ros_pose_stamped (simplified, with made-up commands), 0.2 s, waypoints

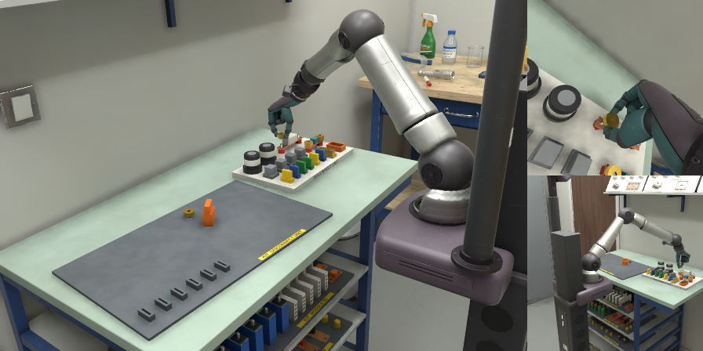R 656 -235 83, 0 0 -100, 100 1 0, 12, tips 16 27 124, 16 63 126, 7 44 63, -10 43 56, -22 42 51. Base. Camera -256 1037 654, 56 -72 -41, -80 -60 -4
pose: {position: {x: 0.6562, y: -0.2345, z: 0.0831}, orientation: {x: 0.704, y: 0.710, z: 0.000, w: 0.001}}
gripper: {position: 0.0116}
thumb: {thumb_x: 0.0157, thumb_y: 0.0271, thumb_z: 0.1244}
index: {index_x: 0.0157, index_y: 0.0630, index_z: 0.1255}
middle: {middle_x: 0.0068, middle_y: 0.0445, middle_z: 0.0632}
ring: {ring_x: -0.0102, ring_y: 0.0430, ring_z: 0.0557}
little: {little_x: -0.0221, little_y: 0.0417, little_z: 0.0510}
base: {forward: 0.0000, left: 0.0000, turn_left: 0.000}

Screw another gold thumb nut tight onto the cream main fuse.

pose: {position: {x: 0.6562, y: -0.2345, z: 0.0711}, orientation: {x: 0.709, y: 0.705, z: 0.000, w: 0.000}}
gripper: {position: 0.0000}
thumb: {thumb_x: 0.0162, thumb_y: 0.0394, thumb_z: 0.1214}
index: {index_x: 0.0172, index_y: 0.0518, index_z: 0.1222}
middle: {middle_x: 0.0068, middle_y: 0.0446, middle_z: 0.0632}
ring: {ring_x: -0.0096, ring_y: 0.0415, ring_z: 0.0568}
little: {little_x: -0.0215, little_y: 0.0413, little_z: 0.0511}
base: {forward: 0.0000, left: 0.0001, turn_left: 0.001}
